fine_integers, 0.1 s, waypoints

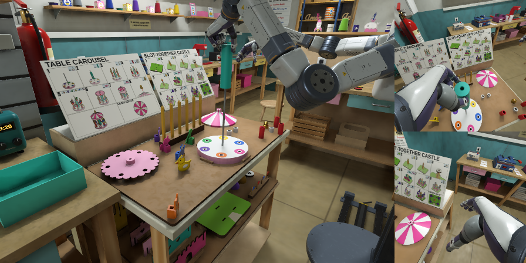R 782 -177 317, 0 47 -88, 100 -1 0, 96, tips 15 -12 123, 21 106 124, 4 106 125, -13 107 122, -28 104 102. L 568 392 416, 1 -50 -86, -100 -1 -1, 21, tips 15 -21 124, 15 -67 125, 6 -45 63, -10 -42 56, -22 -42 51. Base. Camera 100 1139 471, 57 -72 -39, -78 -63 0
78232,-17652,31668,-19507,-19390,-4866,9600,1500,-1200,12308,2110,10572,12421,396,10628,12528,-1254,10679,12159,-2815,10444,10218,56787,39229,41644,19370,-19164,5302,2050,1496,-2079,12422,1499,-6748,12549,634,-4511,6303,-1035,-4190,5588,-2196,-4161,5093,0,0,0

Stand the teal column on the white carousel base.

78233,-17558,31646,-19479,-19393,-4972,9600,1493,-1193,12310,2113,10562,12425,393,10616,12531,-1256,10666,12164,-2816,10434,10224,56792,39212,34507,19250,-19250,5161,514,1687,-3914,12030,1721,-5125,12025,635,-4513,6295,-952,-4105,5684,-2120,-4070,5155,1,-2,0
